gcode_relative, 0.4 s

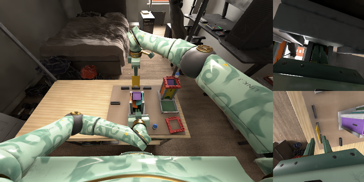R 586 4 189, 0 0 -100, -100 1 0, 26. L 378 -6 45, 83 5 -55, -6 100 0, 3. Base. Head 0 53. Camera 133 1 586, 60 0 -80, 0 -100 0

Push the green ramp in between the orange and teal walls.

T2 G91 G1 X-1.6 Y7.8 Z-0.9 A0.0 B0.0 C0.0 S6.9
